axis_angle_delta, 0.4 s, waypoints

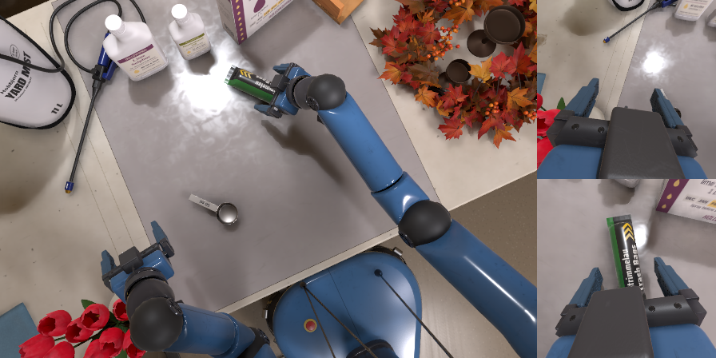R 784 -11 60, 48 31 -82, 63 -77 8, 94. L 568 380 217, 61 21 -77, 14 -98 -15, 94. Camera 508 119 975, 9 -4 -100, -41 -91 0

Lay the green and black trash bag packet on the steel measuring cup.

right position: 1.7 1.0 -2.9; rotation: -0.49 -0.75 -0.44 0.5
left position: 0.0 0.0 0.0
